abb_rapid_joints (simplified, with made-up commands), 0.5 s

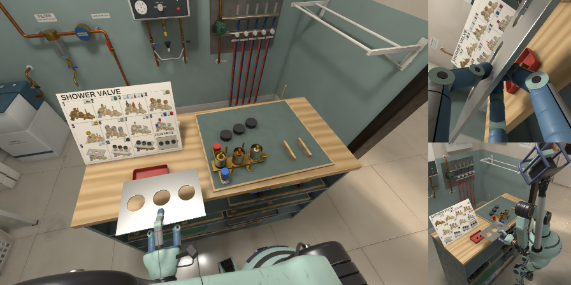R joints -86 48 137 -88 96 5, 234 285 139, 100 -10 -2, -2 -1 -100, 2, tips 0 -18 144, 4 -2 144, -5 -2 144. Torso joints 285. Base. Head -17 52. Camera 45 189 669, 59 -18 -78, -29 -96 0
MoveAbsJ [-85.7,48.0,137.2,-88.0,96.1,5.4], v10, fine, tool0;
g_MoveTo 2.3;
Set_thumb [0.0,-17.7,144.3];
Set_index [4.3,-1.9,143.8];
Set_middle [-4.6,-2.0,143.8];
Set_torso [284.8];
Set_base [0.0,0.0,0.0];
Set_head [-17.1,51.6];

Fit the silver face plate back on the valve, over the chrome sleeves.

MoveAbsJ [-85.7,48.2,137.4,-88.0,96.5,5.7], v150, fine, tool0;
g_MoveTo 34.7;
Set_thumb [0.0,8.3,127.2];
Set_index [-29.8,-17.2,110.6];
Set_middle [28.6,-16.7,110.4];
Set_base [-5.7,-53.4,0.0];
